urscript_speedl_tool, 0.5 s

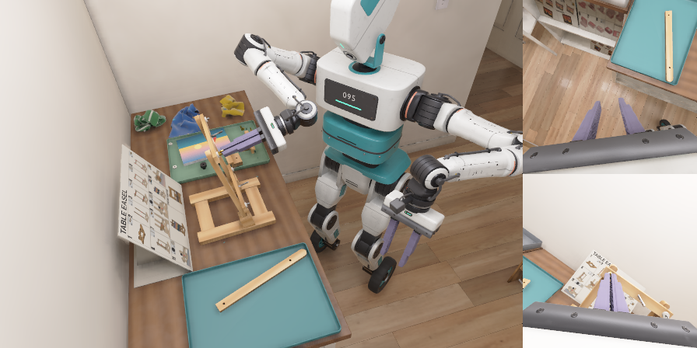R -161 675 816, -93 23 -29, -36 -46 81, 3. L 273 833 540, -19 97 -18, -69 0 72, 42. Base. Camera 1042, -6 69 72, 100 9 0

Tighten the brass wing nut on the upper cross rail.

speedl(in_tool([0.000, 0.001, 0.001, 0.00, -0.01, 0.25]), a=5) # right
rq_move(246) # right
speedl(in_tool([0.000, 0.000, 0.000, 0.00, 0.00, 0.00]), a=5) # left
rq_move(172) # left
set_base([0.000, 0.000, 0.000])
